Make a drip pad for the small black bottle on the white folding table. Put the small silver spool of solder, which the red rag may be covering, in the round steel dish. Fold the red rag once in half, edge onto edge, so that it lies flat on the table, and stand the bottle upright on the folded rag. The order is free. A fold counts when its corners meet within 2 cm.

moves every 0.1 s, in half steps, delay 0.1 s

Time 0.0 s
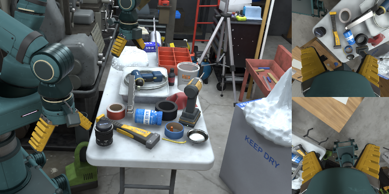C530 R455612394500600500428500431087e380530415 L488606520500600500572500569087e419512537

hold
L510504508500502500500
L528512523500504500495
L548522539500508500500
L563530551500512500492
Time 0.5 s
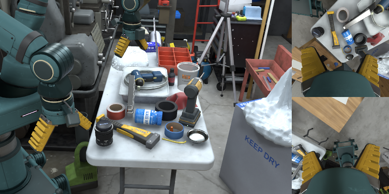C530 R455612394500600500428500431087e380530415 L494608524500600500574500567083e424514536

L571534558500514500500
L576536562500514500496
L577536564502514499500
L578536565501514497496
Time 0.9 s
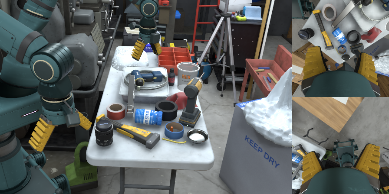C530 R455612394500600500428500431087e380530415 L510616537499600500581501559076e440521536

L578534565499514498500
L576534566500514500496
L576536562502514499500
L577536564501514497496
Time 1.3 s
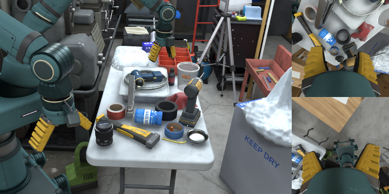C530 R455612394500600500428500431087e380530415 L528624552499600500587501550070e456533538

L576536562499514498500
L576536562500514500495
L575534560502514499500
L572532560501512497500
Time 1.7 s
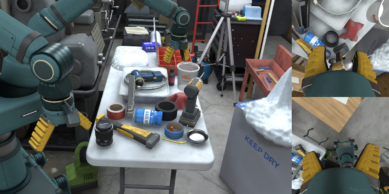C530 R455612394500600500428500431087e380530415 L545631566499600500592501540063e469552543

L558526547501510497500
L541520534500508500500
L525510518
L511504507
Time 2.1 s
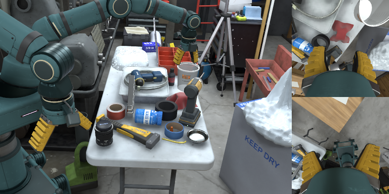C530 R455612394500600500428500431087e380530415 L554636573499600500594501534063e477569546

L501500502501500497500
hold
hold
L502504499
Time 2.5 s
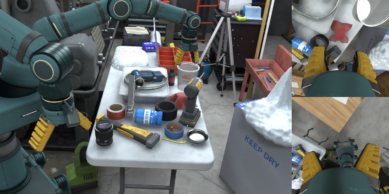C530 R455612394500600500428500431087e380530415 L554636574500600500594500534063e476569546

L502522496497500499500
L502546492495500499500
L503572489492498498500
L505588485491498496500
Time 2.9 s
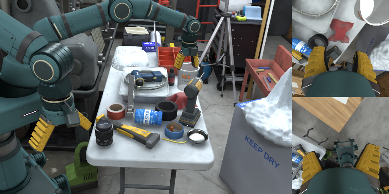C530 R455612394500600500428500431087e380530415 L555645572501600496594500535063e478574547

L504592484490500494500
L504594484490500494500
L505588485490498494500
L505584485489498497500
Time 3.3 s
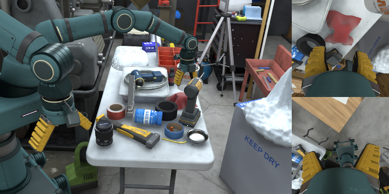C530 R455612394500600500428500431087e380530415 L556666569504599488594500535063e479586549

L503568489492500498500
L502548492495500496500
L500524496
hold
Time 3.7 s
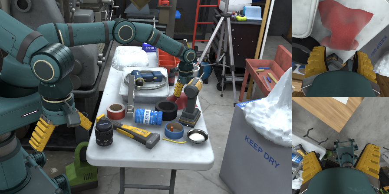C530 R455612394500600500428500431087e380530415 L556677567506599484593500536063e480595550

hold
hold
L502520492500500500494
L503538485498500501490
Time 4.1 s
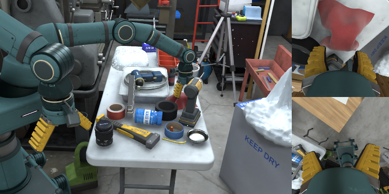C530 R455611394500600500428500431087e380530415 L556678566507599484593500536063e480596549

L501546483
L503540489500500500492
L500532493502500499494
L501526495502500499493
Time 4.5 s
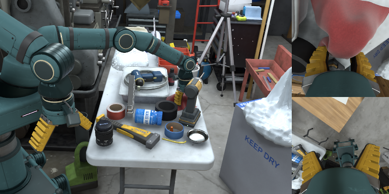C530 R455612394500600500428500431087e380530415 L557687563506599484593500536050e481604548

L501524495500500500500
L501522497
L499518498
hold
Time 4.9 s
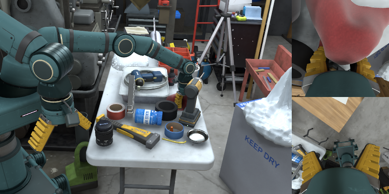C530 R455611394500600500428500431087e380530415 L557689563506599484593500536047e481608547

L499518498500500500490
L498516497500500500490
L496518498498500501507
hold
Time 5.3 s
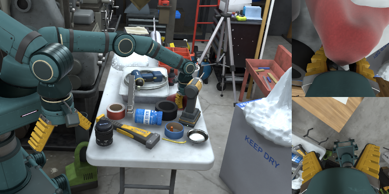C530 R455612394500600500428500431087e380530415 L557689563507599484593499536040e481607547

hold
hold
hold
hold
L498510497498500501490
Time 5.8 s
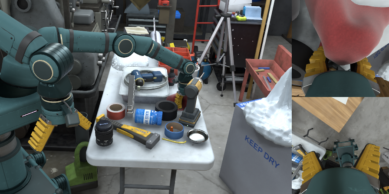C530 R455611394500600500428500431087e380530415 L557689563507598484593499536047e481608547

L498506497498500501490
L500504496500500500490
hold
L500506496500500500490
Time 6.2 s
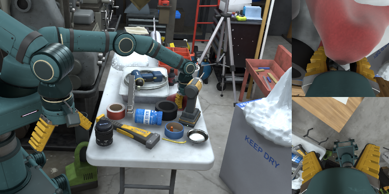C530 R455612394500600500428500431087e380530415 L557689562507599484593500536041e481606547

L501506497498500501490
L501506497498500501490
L500506496500500500490
L500506496500500500490
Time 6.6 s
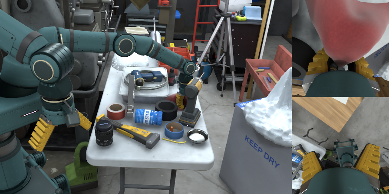C530 R455611394500600500428500431087e380530415 L558689561507598484593500536025e481606546

L500506496500500500490
L500506496500500500490
L500506496500500500491
L501506497500500500493
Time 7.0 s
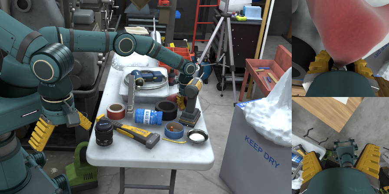C530 R455612394500600500428500431087e380530415 L558689561507598484593499536008e481606546

L501504497
hold
hold
hold
L500494500493500500500
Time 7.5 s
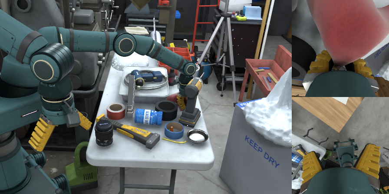C530 R455612394500600500428500431087e380530415 L558689560507599484593500536008e481606546

L499482503486500496500
L499472505484500493500
L497466506484500493500
L495464508484502493500
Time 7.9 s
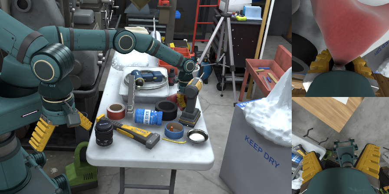C530 R455611394500600500428500431087e380530415 L558685561510596475593500536008e480602550

L495460512485502495500
L495458515488500495500
L493458516491500496500
L494462513492500498500
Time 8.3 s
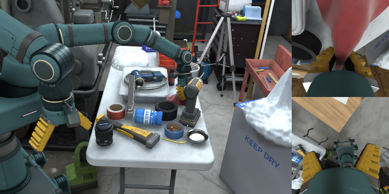C530 R455612394500600500428500431087e380530415 L557676564514593466593500536008e477595556

L495468512493500500500
L497484506
L499496503499500498500
hold
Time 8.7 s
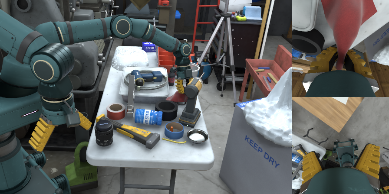C530 R455612394500600500428500431087e380530415 L556671566514591462593500536008e476592558

hold
hold
hold
R503502510500496493500 L495476508
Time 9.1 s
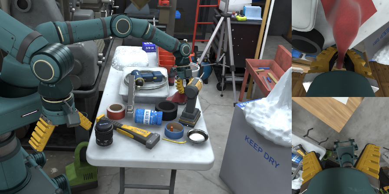C530 R455612394500600500428500431087e380530415 L556671566515591462593500536008e476592558

R508506521499490487500 L490450515
R509506532499486479500 L486428520
R513508539499482475500 L482422520498498501500
R514510540500482472500 L479422512498492501500
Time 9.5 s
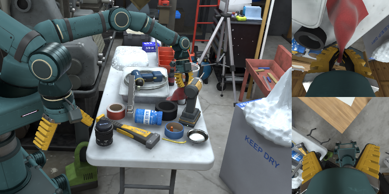C530 R457613399512599500434508425087e377527416 L553659569515591462593500536008e473580560

R515512542502480471500 L476424503497484499500
R515510542501480469500 L474426492496474498500
R514510543499480470500 L473432486496466498492
R515510545499480470500 L473434481496464498500
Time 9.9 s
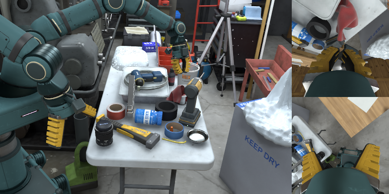C530 R461615409533594503450520416087e373525415 L548643569522590463587499550008e465559560

R515510542502480471500 L471436478496462498500
R515510542502480471500 L470438473496462498500
R515510542499482470500 L469444467496464498500
R516512546499480470500 L469448460495464496500
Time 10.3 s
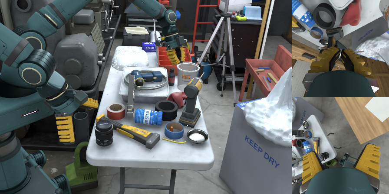C530 R464617418552585509468529410087e371526413 L542629563534589469569499573000e455541555

R515512545502480471500 L470454453497464495500
R514510540502480471500 L468460447499464494500
R515510542499480470500 L467464440498462492500
R515510545499480470500 L465466441497462495500
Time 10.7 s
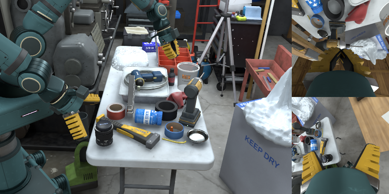C530 R468620428567572518489533406087e373530407 L535619553546586478546498589000e444527546

R514510543502480471500 L466466443497464495500
R512510537501482474500 L472470449499470494500
R510508533500484477500 L475472454500472496500
R509506532499486479500 L478476459498474497500
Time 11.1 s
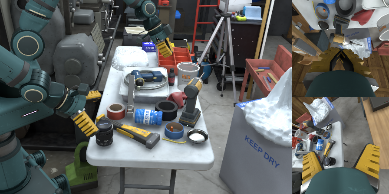C530 R471622437577557528510533406087e376536402 L527612541554584490521498598000e434518539

R510506524500490484500 L481480465498478497500
R508506521501490486500 L484484470499482498500
R507506519501490486500 L487488475499482498500
R507506519501492486500 L487486475499482498500
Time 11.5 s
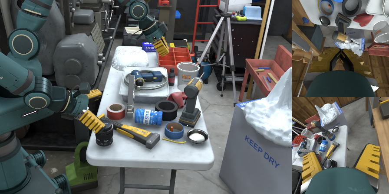C530 R473623442581547535522531407087e379541399 L524608533557582498505499600000e429515536

R507504519499492487500 L488486472499482498500
R507504524499490487500 L488488472500480496500
R507506524501488486500 L490488471500480496500
R510506524501488483500 L489488469501478497500
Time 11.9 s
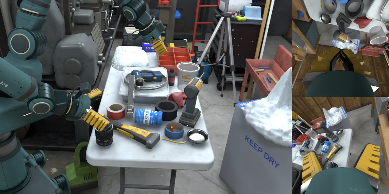C530 R474624447583538541531528409087e383546397 L521605527559581506491499600000e426514536

R511508531500486477500 L489488462501472495500
R513510541500482472500 L490486455502466492500
R515512545500480472500 L489486451504462491500
R514510540500480472500e533552497 L489488451505462492500
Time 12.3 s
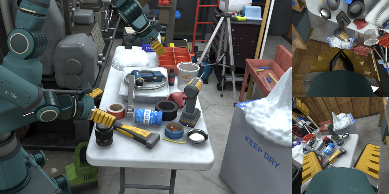C530 R477626455583523551547521414087e389557394 L518602518560578520469499595000e427514534

R513510541500480472500 L489488451503462494500
R514510543500480472500 L491488450502464492500
R513510539500482472500 L492490451503466494500
R512508537501484474500 L491490454503466494500
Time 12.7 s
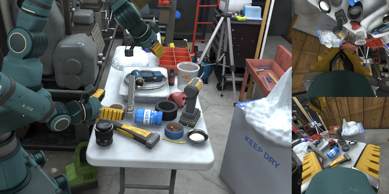C530 R480628464577507563562509422087e396568394 L516599507556573538444499583000e433516529

R508506530500488481500 L491492466504474495500
R504504519500492488500 L495496480502484496500
R501504509500494493500 L497498490
R501502502 L498500497500498500500
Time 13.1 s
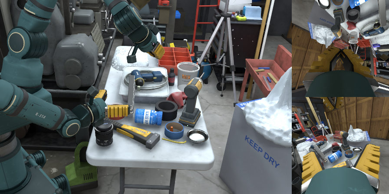C530 R482630469572497569569500428087e399574396 L514598501551571549431500572000e437517525

R500500500500500500500 L500500500
hold
R500500500
L500500500500500500514
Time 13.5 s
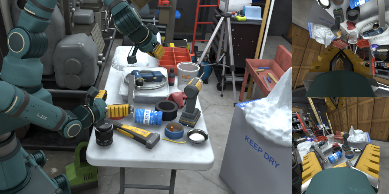C530 R482630469572496569570500428087e399574396 L514598501551571549431500572000e437517525

L503502505499504503507
L505504516499512505513
L507508528498522508500
L511512538497530511513
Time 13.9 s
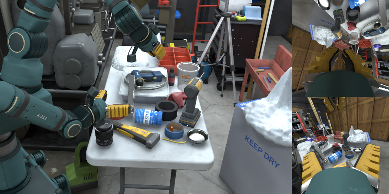C530 R482630469572496569570500428087e399574396 L515599504552573544438498578014e435516527

L513512541496532514500
L515512545495534515521
L515512545495534515500
L512514544495534515507
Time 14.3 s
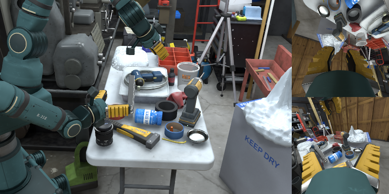C530 R482630469572496569570500428087e399574396 L518602513553580528460495591031e430515532

L512514544495534515500
L515514545495536515507
L514512543496534514500
L513512541496534514500
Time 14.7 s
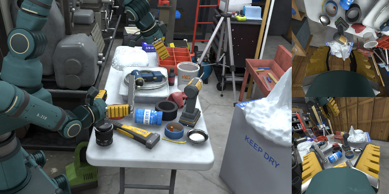C530 R482630469572496569570500428087e399574396 L521605523549587511485496599048e430515534

L512512540496534514507
L514514540496532514500
L515516537496532514505
L517520536498536513500
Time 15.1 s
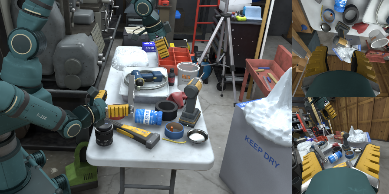C530 R482630469572496569570500428087e399574396 L525608532541591498509498600063e434517536

L520522537500536512500
L521524536503536510500
L523526535507536508500
L525528534509536507500
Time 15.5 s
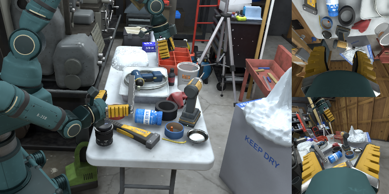C530 R482630469572496569569500428087e399574396 L529613540532594490536497593063e442523538

L525530534510536508500
L527530533510536508500
L527530533509536507500
L527530533509536507500
